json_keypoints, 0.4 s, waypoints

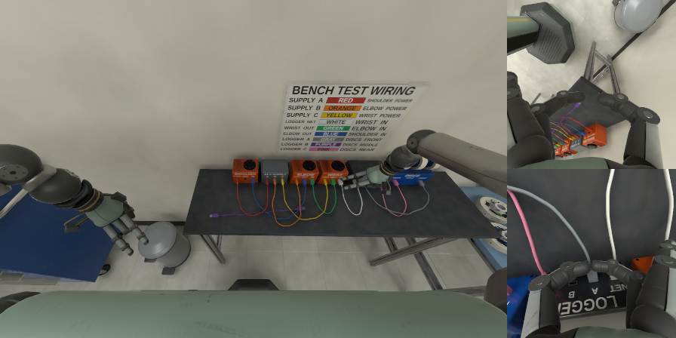R 561 -516 37, 11 5 -99, 8 99 6, 0, tips 0 -11 128, 23 99 133, 0 7 131, -23 101 131. L 346 393 161, 5 -18 -98, 82 57 -6, 16, tips 0 17 129, 23 -102 129, 0 -16 130, -23 -101 131. Base. Head 0 51. Camera 130 0 702, 63 0 -78, 0 -100 0
{"right": {"points": [547.8, -521.5, 156.4, 560.2, -525.5, 36.7, 561.9, -505.6, 37.9], "thumb": [0.0, -10.9, 128.5], "index": [23.0, 98.7, 132.7], "middle": [0.0, 6.7, 130.8], "ring": [-23.0, 100.8, 130.9]}, "left": {"points": [339.7, 414.2, 278.8, 360.5, 403.2, 159.7, 331.2, 383.0, 161.8], "thumb": [0.0, 17.4, 128.5], "index": [23.0, -102.4, 129.1], "middle": [0.0, -16.0, 130.2], "ring": [-23.0, -101.2, 130.5]}, "base": [0.0, 0.0, 0.000], "head": [0.002, 0.890]}

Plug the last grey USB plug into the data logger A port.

{"right": {"points": [548.4, -521.9, 156.3, 559.9, -534.4, 36.1, 563.3, -498.2, 38.1], "thumb": [0.0, -17.5, 129.0], "index": [23.0, 102.7, 128.7], "middle": [0.0, 15.5, 130.5], "ring": [-23.0, 102.5, 128.9]}, "left": {"points": [339.0, 413.6, 278.1, 360.8, 402.8, 159.2, 331.0, 382.1, 161.1], "thumb": [0.0, 17.3, 128.6], "index": [23.0, -101.8, 129.5], "middle": [0.0, -16.7, 130.0], "ring": [-23.0, -102.9, 128.8]}, "base": [0.2, -0.1, 0.001], "head": [0.003, 0.888]}
